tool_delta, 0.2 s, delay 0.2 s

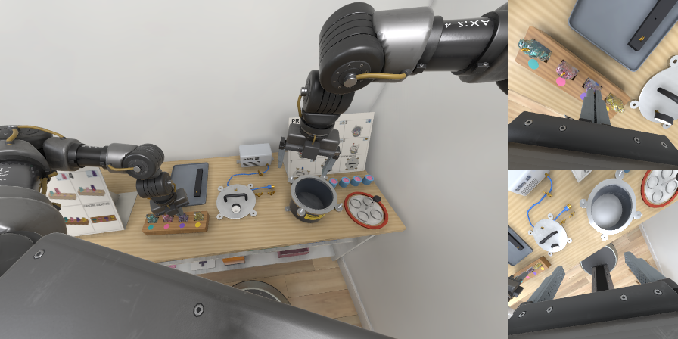R 133 355 308, 0 100 0, 97 0 -25, 110. L -291 616 296, -1 100 6, 89 -2 45, 1. Base. Camera 1490, 0 77 64, 100 0 0

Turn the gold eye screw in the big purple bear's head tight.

R500500500500500500500 L499500500500500499516 B500500500
